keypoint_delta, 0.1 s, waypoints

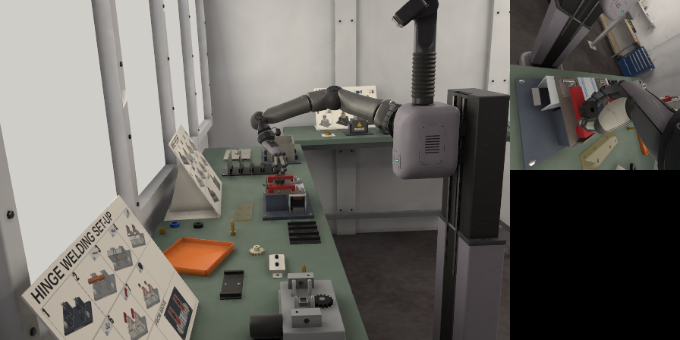R 64 437 1654, 0 100 -1, 54 -1 -84, 29, tips 13 17 105, 20 58 106, 5 59 105, -8 34 56. Base. Camera 1403, -1 25 97, 100 5 0

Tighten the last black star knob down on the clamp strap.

R501500501510500487488500513t501517495i499489497m500493498r500500498 B500500500
